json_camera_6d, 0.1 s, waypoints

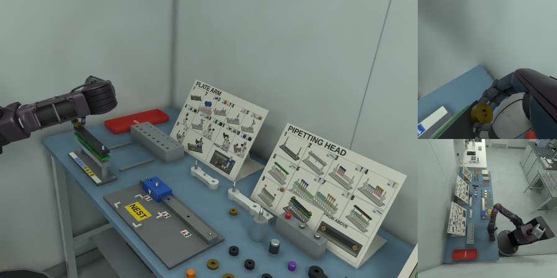R -507 -59 1484, -6 89 45, -81 -30 50, 20, tips 11 23 104, 20 56 105, 5 55 105, -8 34 53, -17 33 48. Base. Camera 800, 7 -89 -45
{"arm": {"position": [-0.507, -0.059, 1.484], "rotation": [-0.581, 0.335, -0.742, -0.812, -0.305, 0.499], "gripper": 0.020, "thumb": [0.011, 0.023, 0.104], "index": [0.020, 0.056, 0.105], "middle": [0.005, 0.055, 0.105], "ring": [-0.008, 0.034, 0.053], "little": [-0.017, 0.033, 0.048]}, "base": [0.000, 0.000, 0.000]}

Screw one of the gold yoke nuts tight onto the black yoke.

{"arm": {"position": [-0.508, -0.060, 1.483], "rotation": [-0.780, 0.242, -0.577, -0.623, -0.390, 0.678], "gripper": 0.005, "thumb": [0.015, 0.034, 0.101], "index": [0.019, 0.048, 0.103], "middle": [0.005, 0.049, 0.103], "ring": [-0.008, 0.034, 0.051], "little": [-0.017, 0.033, 0.046]}, "base": [0.000, 0.000, 0.000]}
